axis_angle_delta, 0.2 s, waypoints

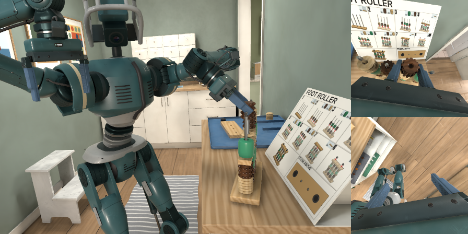R 259 -326 345, 0 0 -100, 0 -100 0, 110. L 546 67 251, 69 26 -68, 35 -94 0, 40. Base. Camera 841 -560 408, -66 71 -25, 74 67 -7

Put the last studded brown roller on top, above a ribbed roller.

right position: 0.0 0.0 0.0
left position: -0.1 0.0 -0.2; rotation: 0.14 0.98 -0.10 0.2; gripper: 3.0
base: 0.0 0.0 0.0
